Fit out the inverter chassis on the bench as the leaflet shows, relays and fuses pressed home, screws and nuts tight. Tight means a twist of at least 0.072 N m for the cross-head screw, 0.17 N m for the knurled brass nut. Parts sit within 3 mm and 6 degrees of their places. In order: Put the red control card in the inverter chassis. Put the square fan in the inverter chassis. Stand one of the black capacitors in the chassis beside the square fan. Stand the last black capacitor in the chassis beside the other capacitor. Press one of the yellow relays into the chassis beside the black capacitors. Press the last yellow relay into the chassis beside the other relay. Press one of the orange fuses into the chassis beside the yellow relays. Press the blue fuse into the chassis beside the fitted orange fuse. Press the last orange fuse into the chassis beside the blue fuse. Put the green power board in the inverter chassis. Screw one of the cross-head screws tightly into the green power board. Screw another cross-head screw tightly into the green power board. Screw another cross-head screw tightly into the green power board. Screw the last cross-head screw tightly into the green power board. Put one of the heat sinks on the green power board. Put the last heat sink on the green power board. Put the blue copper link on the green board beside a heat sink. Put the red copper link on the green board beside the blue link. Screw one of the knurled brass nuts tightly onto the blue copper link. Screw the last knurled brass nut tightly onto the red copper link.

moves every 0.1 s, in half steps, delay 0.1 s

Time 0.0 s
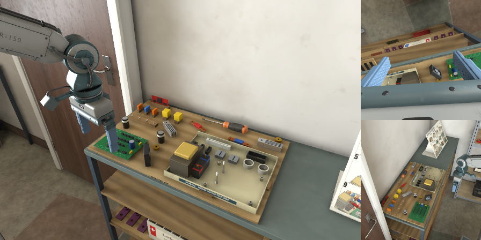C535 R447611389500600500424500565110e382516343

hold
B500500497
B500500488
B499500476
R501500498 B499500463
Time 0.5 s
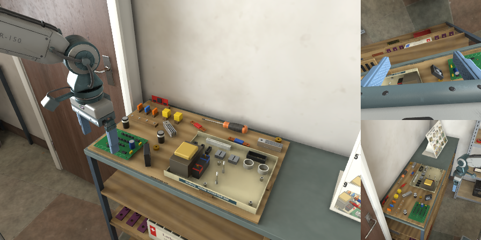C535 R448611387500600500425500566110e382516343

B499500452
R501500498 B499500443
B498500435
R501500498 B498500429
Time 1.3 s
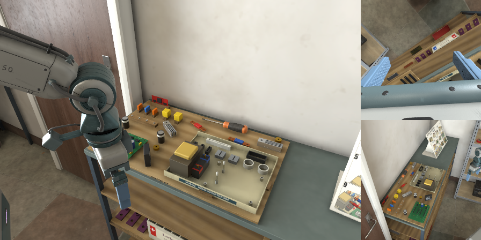C535 R467612345500600500457500590110e388516330

B498500424
B499500429
B499500436
B498500444
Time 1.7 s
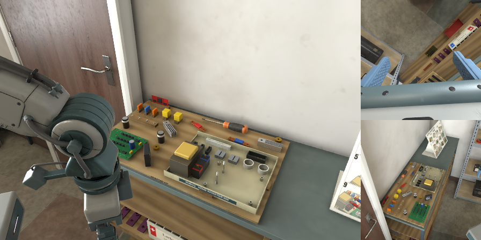C535 R469612323500600500475500597110e389516324

B498500453
B499500464
R501500503 B500500476
B500500488
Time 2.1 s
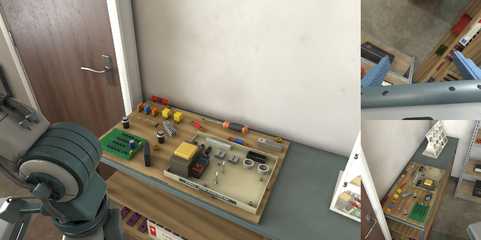C535 R468611308500600501488499599110e389516319

B504500496
B514500496
B528500491
B542500486
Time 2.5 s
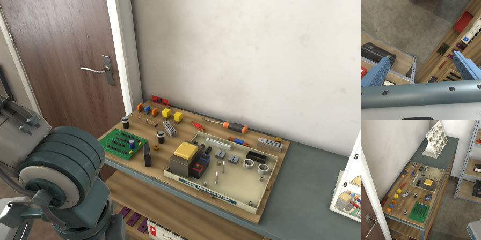C535 R471611306500600500490500600110e391516318

B552499482
B558499479
B561499478
B560499480
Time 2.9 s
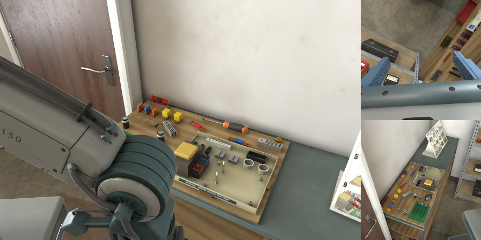C535 R493611301500600500496500600110e412516318

B555499481
B546499484
R497498501 B534500488
B521500493
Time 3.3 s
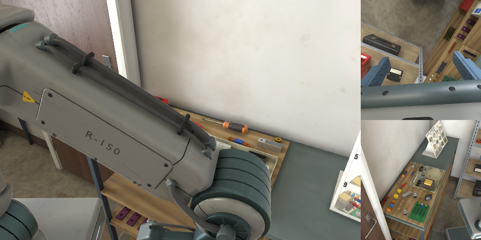C535 R514612295500600500501500600110e436516317

B508500499
B502500506
B503500516
B507500527
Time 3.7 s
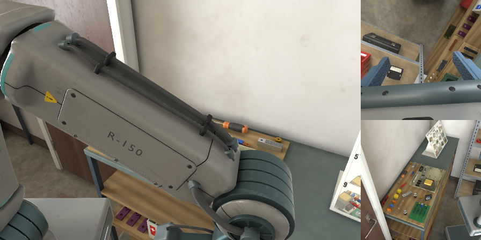C535 R518611296500600500501500600110e441516316

R503502502 B511500537
B514500546
B516501554
B518501561
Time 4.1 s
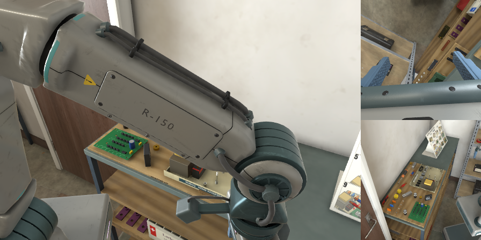C535 R525611309500600500489500599110e446516320

B520501566
B521501571
R501500503 B522502576
B524502581
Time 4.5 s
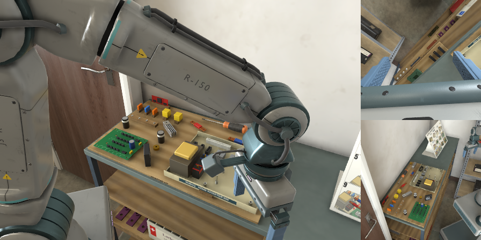C535 R535611338500600500467500594110e455516331

B524502582
B524502582
B524502581
B524502580
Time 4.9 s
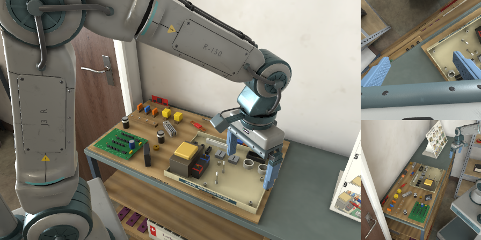C535 R537611365500600500447500585110e461516340

B523502576
B522502572
B520502566
B518501560
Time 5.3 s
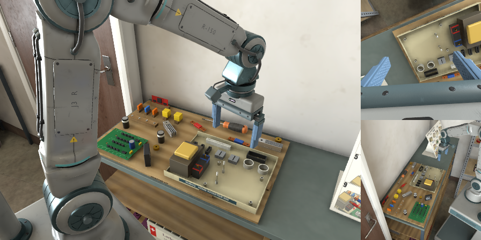C535 R533611395500600500430500571110e465516353

B516501553
R499500497 B514501545
R501500498 B511501537
B508501527
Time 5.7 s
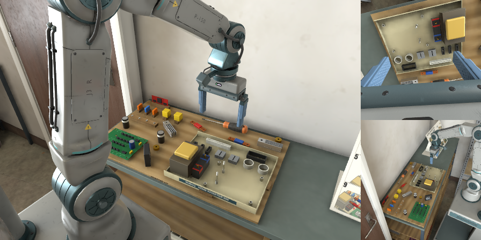C535 R527612415500600500419500558110e466516364

B505501518
R501500498 B503501508
hold
R501500498
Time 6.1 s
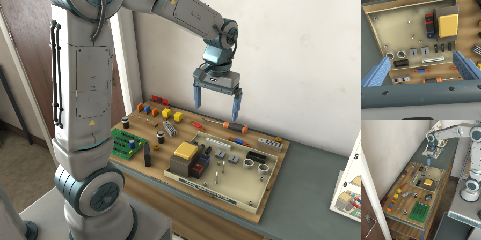C535 R525612419500600500417500556110e466516366

hold
hold
hold
R510498480503506495500 B500500500
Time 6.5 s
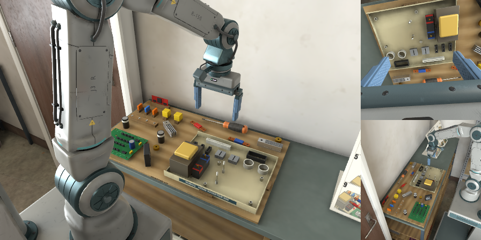C535 R526612419500600500417500556110e466516366

R522496457509512489500
R533492431513518482500
R543490414516522477500
R548490405518526474500
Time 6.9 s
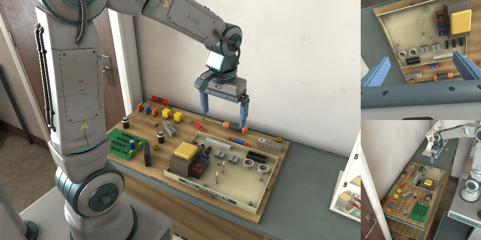C535 R531611408510599507423503564110e462514360

R550490402519528472500
R551490400518526474500
R553490401518526474500
R554490400518528474500
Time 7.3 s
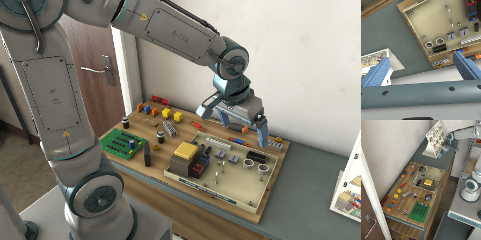C535 R542609387531593517438506579110e451514349

R552488398519528472500
R552488398519526472500
R552488398518526474500
R549488404517526475500
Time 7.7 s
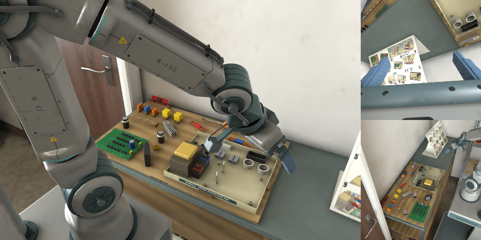C535 R553606365553582521457504590110e446514344

R542488416515524476500
R529490438510518483500
R519494460506510490500
R511498481503506495500
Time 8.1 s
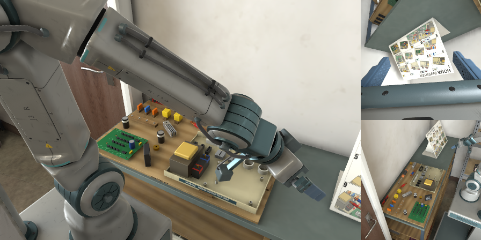C535 R561604348568571520472500596110e447515334

R503500495
hold
hold
R487496518497492505500
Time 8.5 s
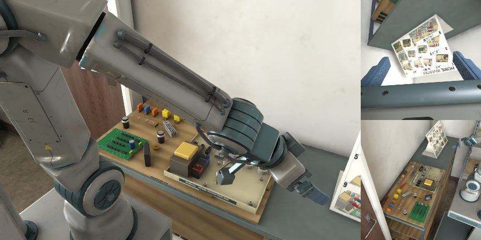C535 R562604348569570519473500596110e447516334

R472490539492486509500
R456486560486478515500
R444482573483472520500
R438482579481470524500
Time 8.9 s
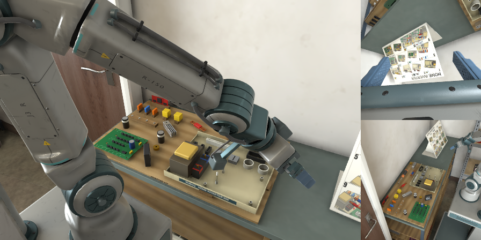C535 R555602357560577522461504592110e443515339

R433482583481468524500
R432480585481466524500
R430478584480466525500
R432478585480468525500
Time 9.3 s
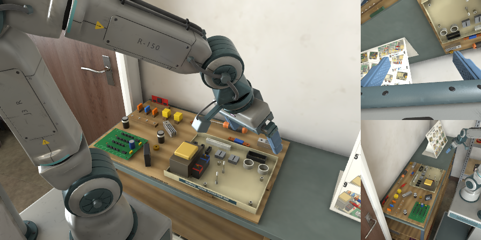C535 R541597374540589522440508579110e437515342

R434480586482468526500
R435480584482466526500
R434478582483466525500
R436480578484468523500
